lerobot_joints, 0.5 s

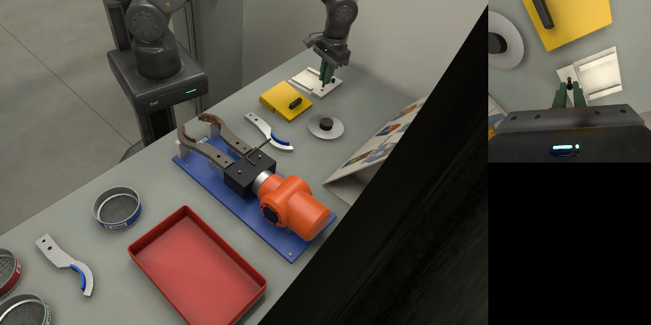R joints -58 47 80 0 53 -30, 403 420 61, 0 -1 -100, -100 4 0, 12. Torso joints 436. Base. Camera 1059 -277 723, -55 34 -76, 51 86 2
{"j1.pos": -57.6, "j2.pos": 47.4, "j3.pos": 80.2, "j4.pos": -0.3, "j5.pos": 52.5, "j6.pos": -30.0, "grip.pos": 11, "t1.pos": 436.4, "forward.pos": 0.0, "left.pos": 0.0, "turn_left.pos": 0.0}

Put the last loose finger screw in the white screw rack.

{"j1.pos": -57.5, "j2.pos": 47.8, "j3.pos": 80.5, "j4.pos": -0.2, "j5.pos": 51.7, "j6.pos": -30.2, "grip.pos": 8, "t1.pos": 436.5, "forward.pos": 0.0, "left.pos": 0.0, "turn_left.pos": 0.0}
